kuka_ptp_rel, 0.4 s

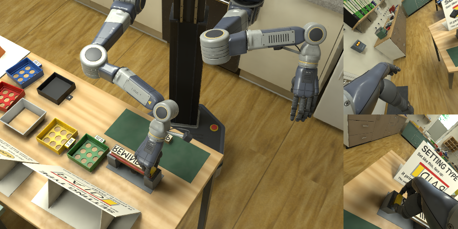R joints 9 81 -97 67 47 -79 91, 619 -49 92, 0 0 -100, 91 -42 0, 14, tips 16 27 124, 15 67 125, 7 45 62, -10 43 56, -22 42 51. L joints -14 105 74 107 -71 -102 -89, 422 398 299, 0 0 -100, -100 0 0, 96, tips 15 12 123, 21 -106 124, 4 -106 125, -13 -107 122, -28 -104 102. Torso joints 630. Base. Camera 1327 100 1408, -59 -7 -81, -13 99 1

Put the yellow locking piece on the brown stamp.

R: PTP_REL {A1 -0.10, A2 -0.09, A3 -0.01, A4 -0.04, A5 -0.08, A6 0.00, A7 0.09}
R: GRIP(13.1)
R: SET_thumb({thumb_x -0.9, thumb_y -15.0, thumb_z 4.0})
R: SET_index({index_x -1.9, index_y 13.9, index_z 3.9})
